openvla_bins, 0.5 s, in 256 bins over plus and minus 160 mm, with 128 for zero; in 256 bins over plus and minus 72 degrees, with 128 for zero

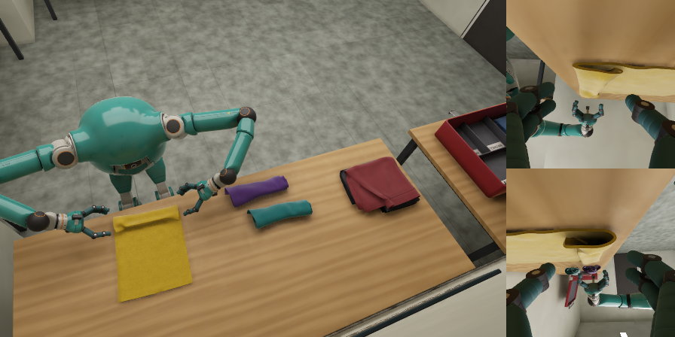R -602 220 1318, 74 12 67, -32 -80 50, 85, tips 0 -52 146, 12 50 147, -12 50 147. L -298 147 1394, -83 49 27, 32 81 -49, 84, tips 0 51 146, 12 -50 147, -12 -50 146. Base. Camera 2130, 8 -55 -83

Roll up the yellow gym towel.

133 128 131 128 128 128 189 128 125 128 128 132 128 128 132 128 124 132 129 128 129 128 190 128 132 127 128 124 127 128 124 128 128 128 128
